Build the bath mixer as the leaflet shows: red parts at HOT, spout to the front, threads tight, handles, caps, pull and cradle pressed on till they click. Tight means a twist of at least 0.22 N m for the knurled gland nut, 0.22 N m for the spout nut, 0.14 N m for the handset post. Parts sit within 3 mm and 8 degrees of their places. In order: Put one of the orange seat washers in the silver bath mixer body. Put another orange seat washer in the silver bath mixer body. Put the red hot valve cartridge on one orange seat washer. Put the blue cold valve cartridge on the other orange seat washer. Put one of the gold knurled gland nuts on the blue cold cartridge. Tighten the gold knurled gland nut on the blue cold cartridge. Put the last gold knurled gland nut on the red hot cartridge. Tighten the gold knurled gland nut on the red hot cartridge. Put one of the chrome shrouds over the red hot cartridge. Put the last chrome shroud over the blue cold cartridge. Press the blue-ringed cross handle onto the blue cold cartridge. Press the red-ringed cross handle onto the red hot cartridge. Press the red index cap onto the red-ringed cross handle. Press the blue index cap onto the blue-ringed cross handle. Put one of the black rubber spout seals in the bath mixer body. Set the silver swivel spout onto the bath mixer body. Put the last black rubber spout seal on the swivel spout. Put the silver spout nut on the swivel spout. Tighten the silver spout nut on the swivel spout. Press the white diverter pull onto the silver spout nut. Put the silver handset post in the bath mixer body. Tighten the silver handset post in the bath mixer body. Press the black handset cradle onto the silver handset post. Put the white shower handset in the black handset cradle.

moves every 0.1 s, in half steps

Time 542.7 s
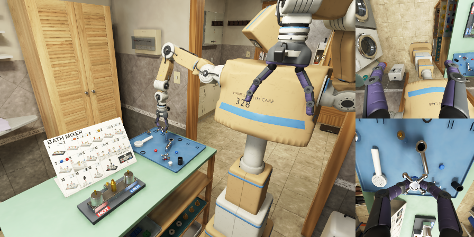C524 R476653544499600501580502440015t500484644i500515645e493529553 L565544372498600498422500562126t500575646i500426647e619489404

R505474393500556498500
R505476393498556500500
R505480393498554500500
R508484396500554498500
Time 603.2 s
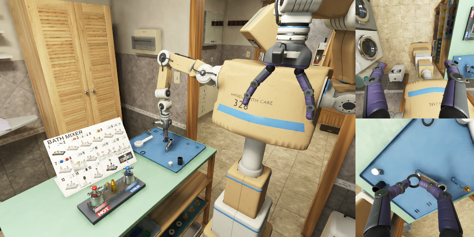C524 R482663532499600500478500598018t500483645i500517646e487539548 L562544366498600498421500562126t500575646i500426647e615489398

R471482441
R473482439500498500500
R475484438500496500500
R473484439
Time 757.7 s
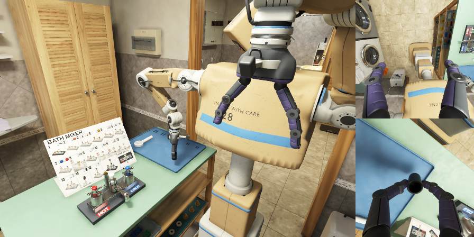C524 R495669497500600500484501401024t500480645i500520645e460560517 L538545337498600498422500562126t500575646i500426647e594488368

R421452461498510500500
R419452463500508498500
R415452462502508498500
R415454464502510500500
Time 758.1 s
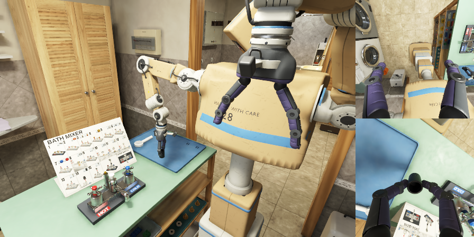C524 R477659489500600500477500403024t500480645i500520645e462544519 L538545337498600498422500562126t500575646i500426647e594488368

R413454460502510500500
R416454457502510500500
R414454458502510500500
R416456457500510500500
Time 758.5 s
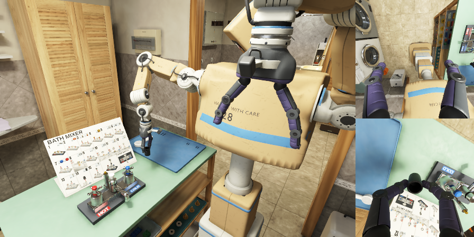C524 R458650480501600500470500405024t500480645i500520645e462541519 L538545337498600498422500562126t500575646i500426647e594488368

R418460455500510500500
R420462457500510500500
R419464459502510502500
R423468461502508502500
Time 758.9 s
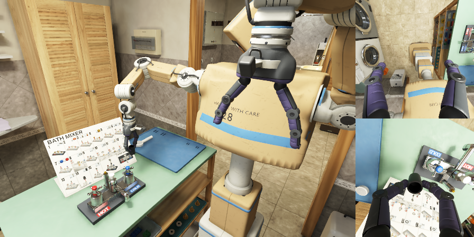C524 R440642471501600500463501407024t500480645i500520645e458547515 L538545337498600498422500562126t500575646i500426647e594488368

R444476468500506500500
R465484480500504500500
R487492491
hold
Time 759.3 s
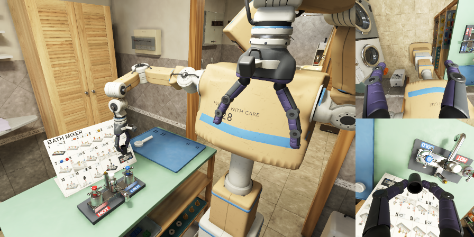C524 R433640467502600500460501408024t500480645i500520645e455553511 L538545337498600498422500562126t500575646i500426647e595488368

hold
R502496502500500502500
hold
B505500500
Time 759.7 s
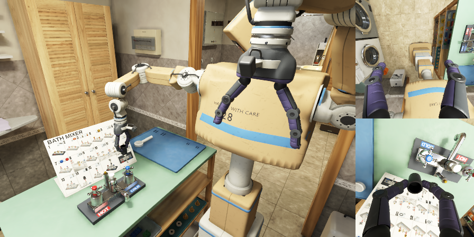C524 R432640467501600500460500408024t500480645i500520645e455553511 L538545337498600498422500562126t500575646i500426647e595488368

B514500499
R502498496 B524500499
B532501499
B536501499
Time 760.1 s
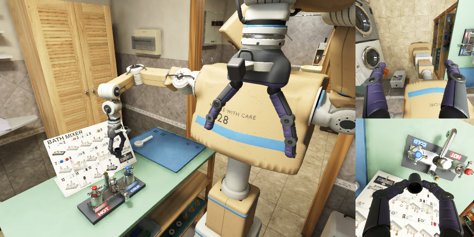C524 R426640458501600500460500408024t500480645i500520645e449553504 L531545328498600498422500562126t500575646i500426647e588488361

B539501498
B537501498
B534500499
B527500499
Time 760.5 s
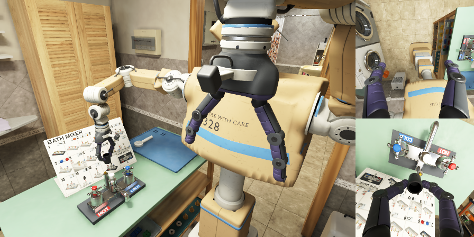C524 R416640446501600500460501408024t500480645i500520645e441553492 L521545316498600498422500563126t500575646i500426647e579488349

B518500499
B508500500
hold
hold
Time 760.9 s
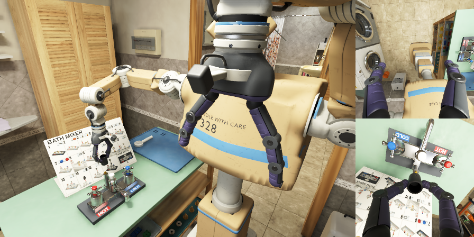C524 R415640445501600500460500408024t500480645i500520645e438552489 L519545314498600498422500563126t500575646i500426647e577487345

hold
hold
R499506494
R499514494 L504498500
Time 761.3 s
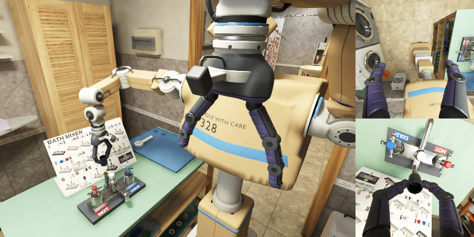C524 R414641444501600500460501408024t500480645i500520645e437553488 L519545314498600498422500563126t500575646i500426647e576488345

R501514496
R504510498
R504504500
R502500500
